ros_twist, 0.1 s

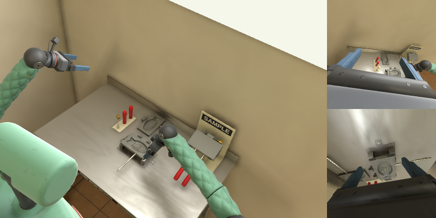R 706 57 110, 1 35 -94, -100 2 0, 110. L 643 466 494, 85 -26 -45, -24 -96 12, 110. Camera -50 -414 1348, 60 35 -72, 59 -81 10

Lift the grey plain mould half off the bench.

right_twist: {linear: {x: 0.001, y: -0.011, z: 0.002}, angular: {x: 0.00, y: 0.00, z: -0.01}}
right_gripper: {position: 0.110}
left_twist: {linear: {x: 0.131, y: -0.136, z: -0.212}, angular: {x: 0.09, y: 0.47, z: 0.07}}
left_gripper: {position: 0.110}
